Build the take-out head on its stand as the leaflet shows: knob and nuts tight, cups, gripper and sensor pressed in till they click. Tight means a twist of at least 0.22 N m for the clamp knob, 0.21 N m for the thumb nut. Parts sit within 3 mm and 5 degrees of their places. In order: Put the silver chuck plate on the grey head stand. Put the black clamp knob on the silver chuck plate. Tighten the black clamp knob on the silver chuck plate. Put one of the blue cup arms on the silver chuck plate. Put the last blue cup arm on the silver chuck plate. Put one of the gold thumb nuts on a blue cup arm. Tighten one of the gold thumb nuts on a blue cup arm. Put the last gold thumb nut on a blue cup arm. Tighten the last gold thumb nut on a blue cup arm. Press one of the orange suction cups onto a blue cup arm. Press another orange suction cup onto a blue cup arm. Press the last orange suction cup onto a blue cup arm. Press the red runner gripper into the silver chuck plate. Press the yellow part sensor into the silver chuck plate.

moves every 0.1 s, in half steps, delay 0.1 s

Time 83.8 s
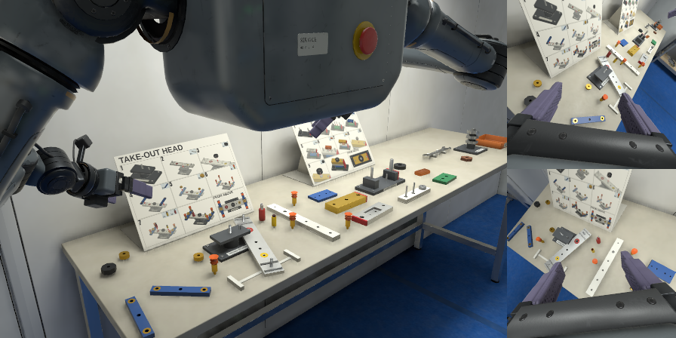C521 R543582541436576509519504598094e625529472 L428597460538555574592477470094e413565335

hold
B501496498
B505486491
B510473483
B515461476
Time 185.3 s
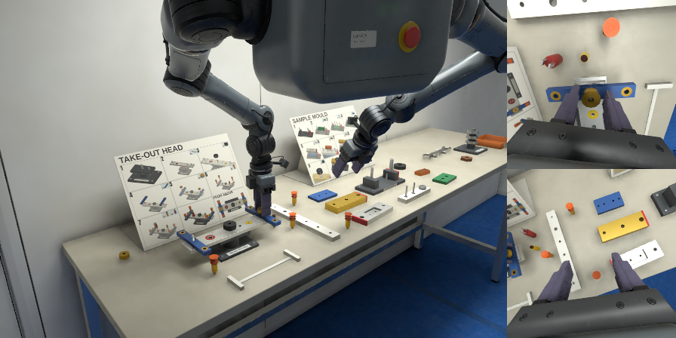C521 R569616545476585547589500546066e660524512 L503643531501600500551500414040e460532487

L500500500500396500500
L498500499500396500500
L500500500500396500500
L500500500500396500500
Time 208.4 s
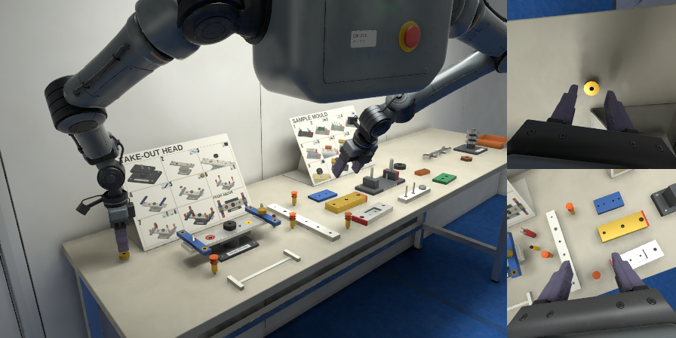C521 R569616545476585547589500546066e660524512 L402652499500600500459500591046e414540440

L500502500
L500510500
L502518501500498500500
L502526501
L500528500
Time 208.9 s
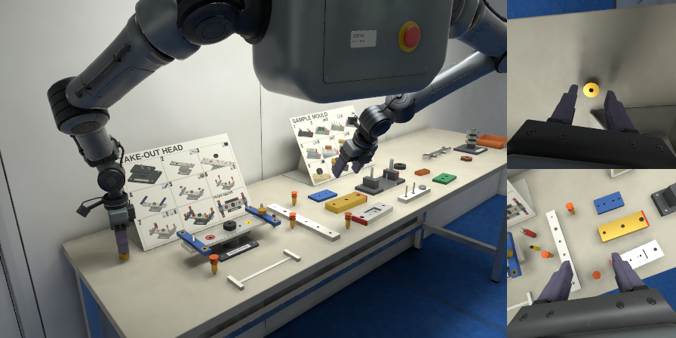C521 R569616545476585547589500546066e660524512 L402654499500600500459500591046e415541441

L500526500
L499520502
L502514501
L500510500499500502460
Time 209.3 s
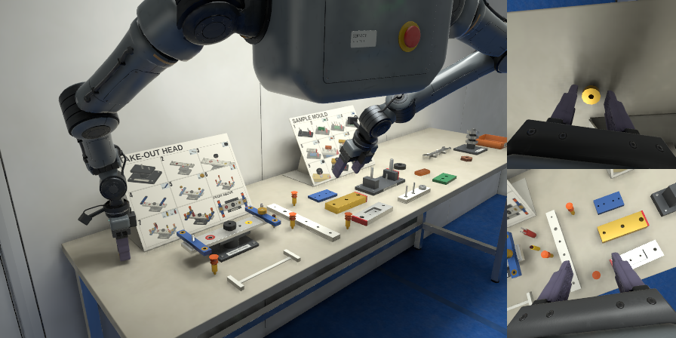C521 R569616545476585547589500546066e660524512 L402660499500600500458500591046e419544444

L500506500499498502460
L500502500502500501460
L500500500
L498500499500500500460
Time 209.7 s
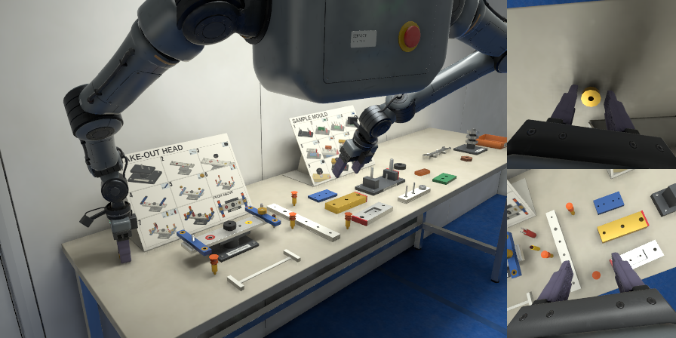C521 R569616545476585547589500546066e660524512 L402662499499600500458500591043e419545444

L502500501500500500471
L502498501
L500486500
L500468500500496500500e479478488
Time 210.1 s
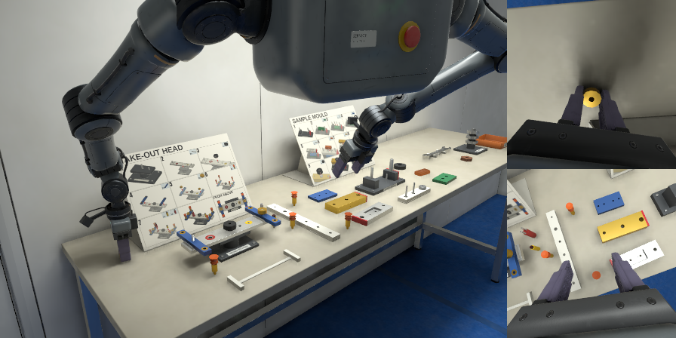C521 R569616545476585547589500546066e660523512 L403662499499600500459500591028e419545444

L511448499500488500500
L528432495498476499500
L556432489498454499500
L579440490500434500500
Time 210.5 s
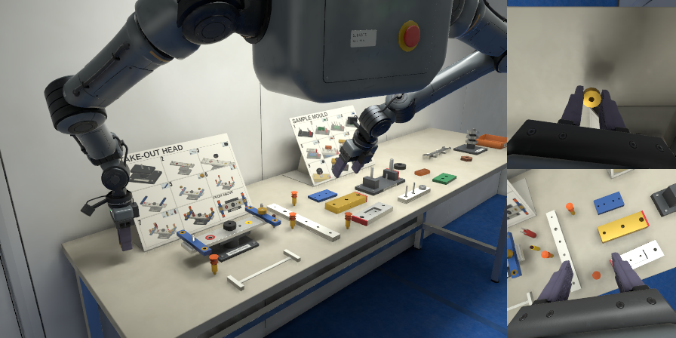C521 R569616545476585547589500546066e660523512 L406651499499600500449500586028e413539438

L590456489501424498500
L591468488500422497500
L592472486498422499500
L593474489498422499500e511518499
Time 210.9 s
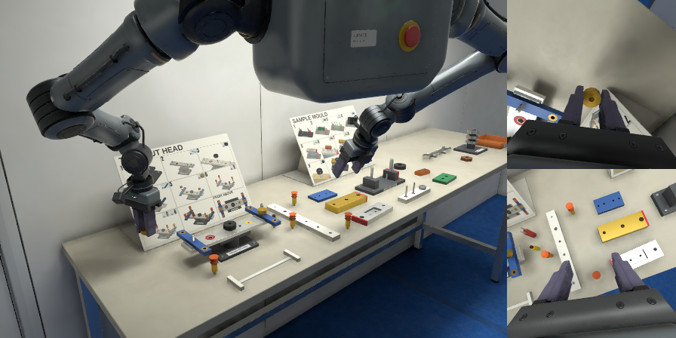C521 R569616545476585547589500546066e660523512 L424640496499600500412499547028e411541430

L591478490498422499500e509514508
L589480491500424500500e505502519
L579490490500432500500e502492525
L565500491498444499500e505494528
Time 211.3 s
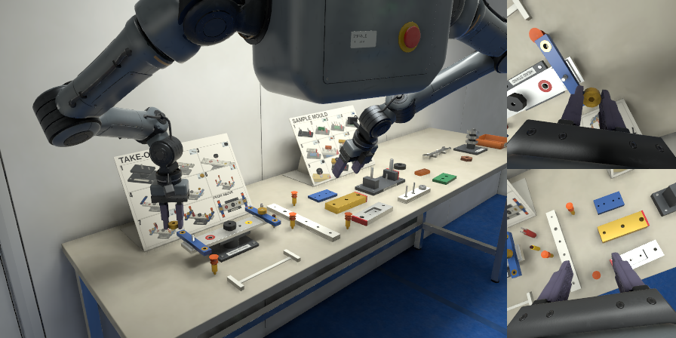C521 R569616545476585547589500546066e660524512 L444635493499600500401499490028e413543431

L544512495498462499500e509504518
L524518496500478500500e508510506
L510514498
hold
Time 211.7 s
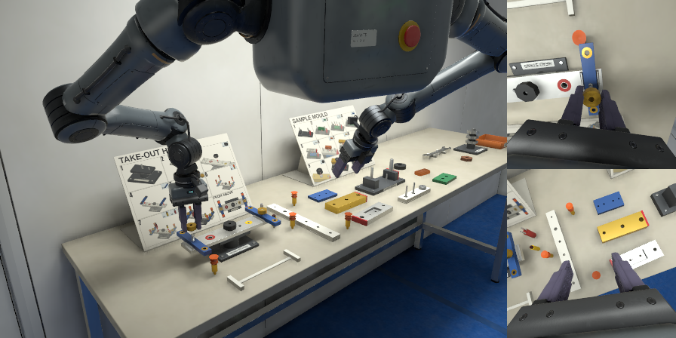C521 R569616545476585547589500546066e660523512 L455637492500600499408499460028e415544435

hold
L500500500
hold
L500504500500498497500
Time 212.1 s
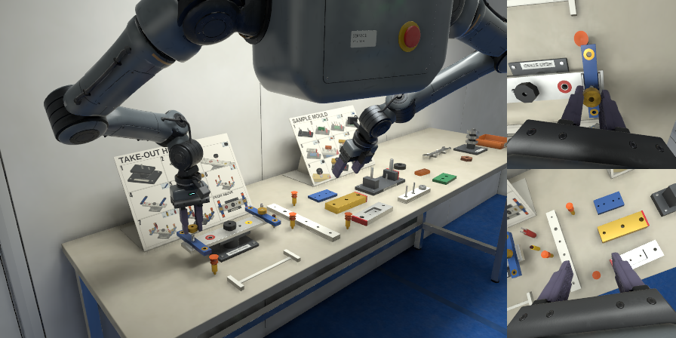C521 R569616545476585547589500546066e660523512 L455637492500600499409499459028e415544436

L498508499
L500510497
L501512498
L500510500
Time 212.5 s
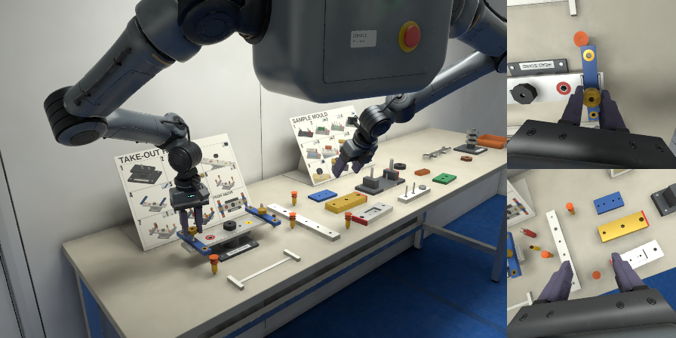C521 R569616545476585547589500546066e660523512 L455639492501600499409500459028e415545435

L500508500
L500510500
L500510500
L500508500
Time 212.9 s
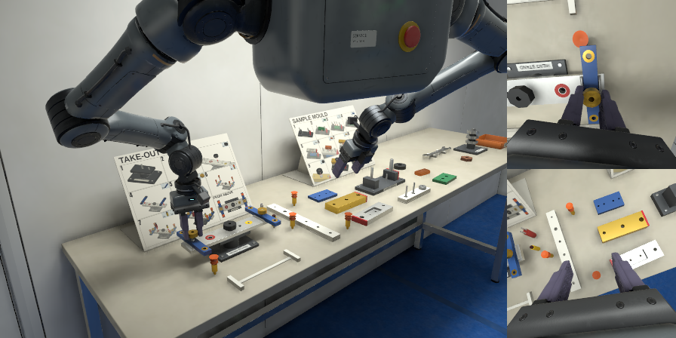C521 R569616545476585547589500546066e660523512 L455642492501600499409500459028e416546435

L500506500
L500506500
L500504500
L500506500
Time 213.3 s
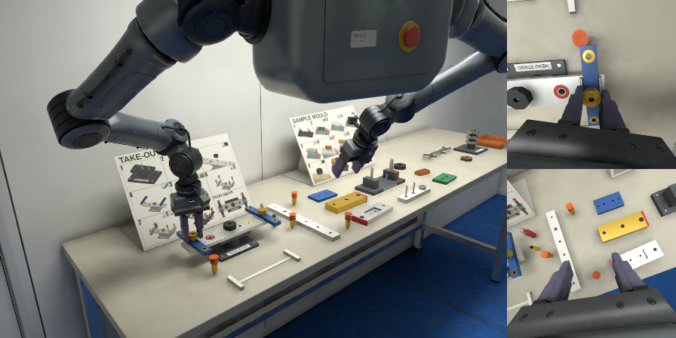C521 R569616545476585547589500546066e660523512 L455643492501600499409500459028e416546435

L500508500
L500500500
hold
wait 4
L500500500500546500500
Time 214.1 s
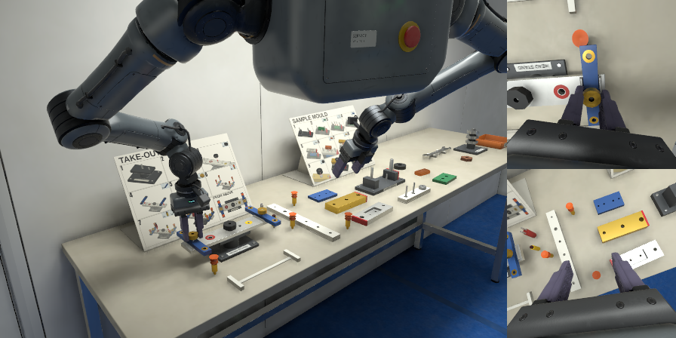C521 R569616545476585547589500546066e660523512 L455643492501600499409500459028e416546435

L500500500500592500500
L500500500500604500500
L500500500500606500500
L500500500500608500500e492476522
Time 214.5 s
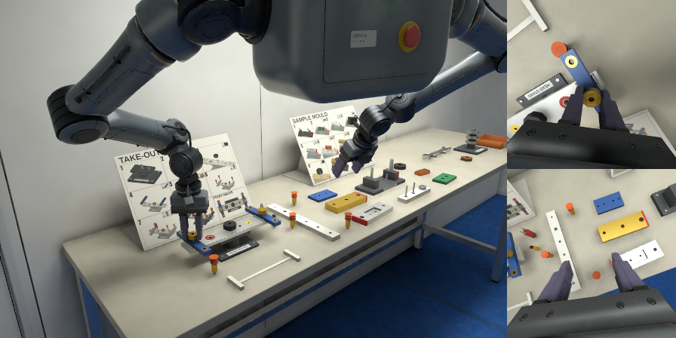C521 R569616545476585547589500546066e660523512 L455643492500600499401500512028e416544437

L500500500500606500500
L500500500500606500500
L500500500500606500500
L500500500500606500500
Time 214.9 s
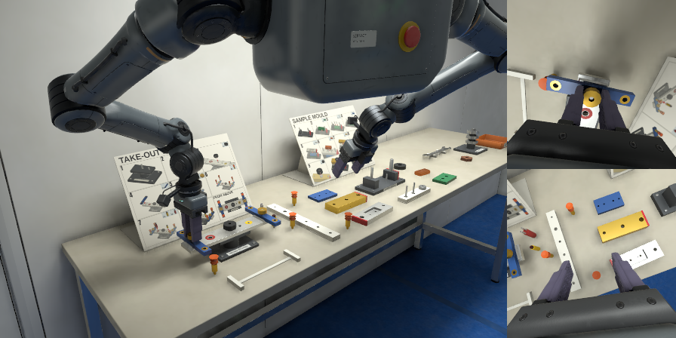C521 R569616545476585547589500546066e660524512 L455643492499600499442500581028e414539441

L500500500500606500500e495474522
L500500500500606500500
L500500500500606500500
L500500500500606500500
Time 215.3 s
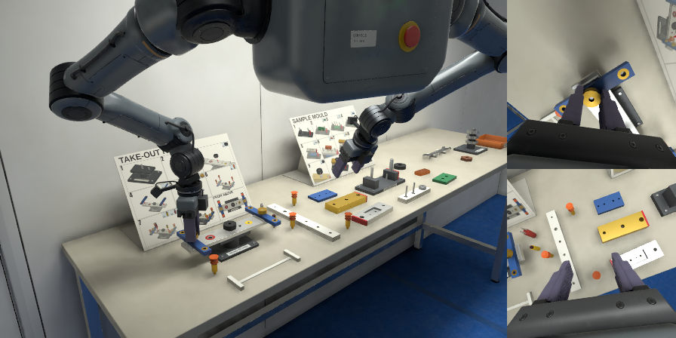C521 R569616545476585547589500546066e660523512 L455643492499600500519500598028e413534445

L500500500500608500500
L500500500500608500500e498474522
L500500500500606500500
L500500500500606500500
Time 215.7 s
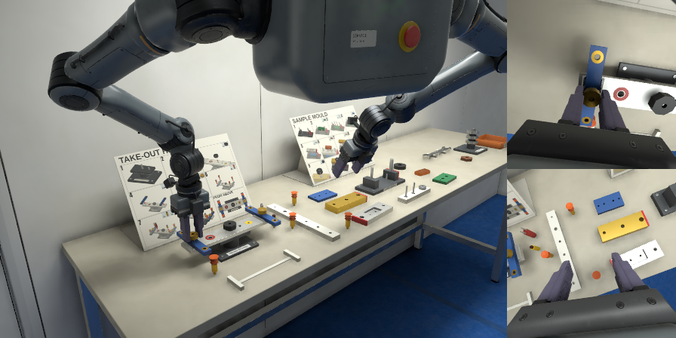C521 R569616545476585547589500546066e660524512 L455643492499600501585500552028e412529449

L500500500500606500500e502472523
L500500500500606500500
L500500500500606500500
L500500500500606500500e501490508
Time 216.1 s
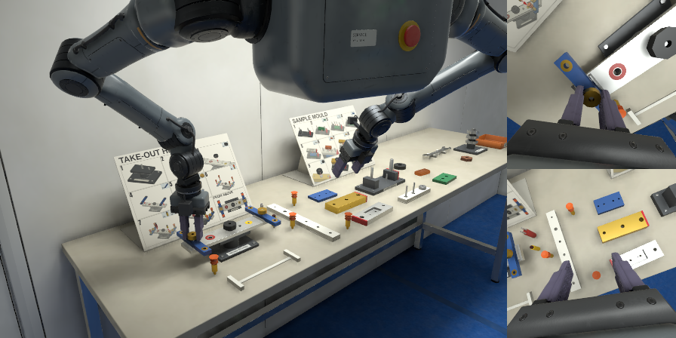C521 R569616545476585547589500546066e660523512 L455643492500600501596500473028e413523454

L500500500500608500500e498500499
L500500500500606500500
L500500500500606500500e500496503
L500500500500606500500
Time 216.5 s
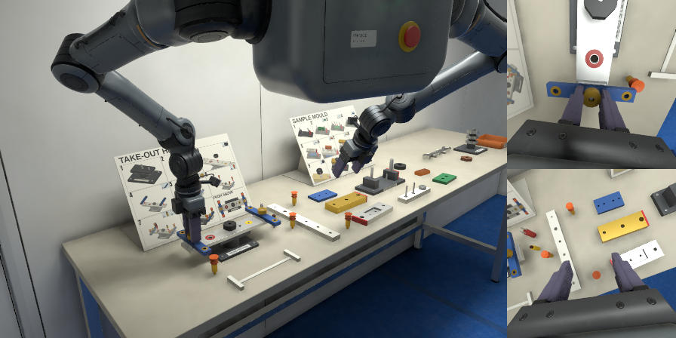C521 R569616545476585547589500546066e660523512 L455643492501600501546500411028e413521457

L500500500500600500512
L500500500500562500500
L500500500500520500500
hold
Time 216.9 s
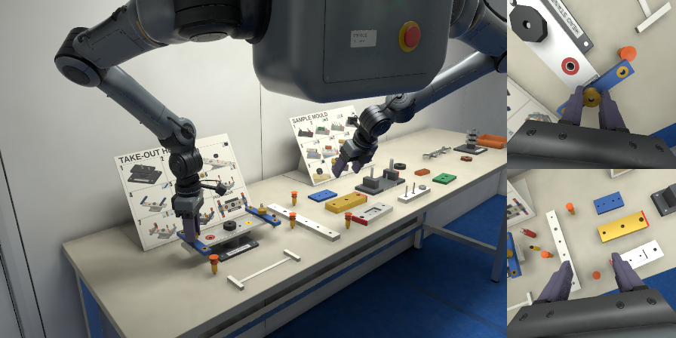C521 R569616545476585547589500546066e660523512 L455643492501600500481500402028e414519459

hold
hold
L500500500500492500500
L500500500500456500500
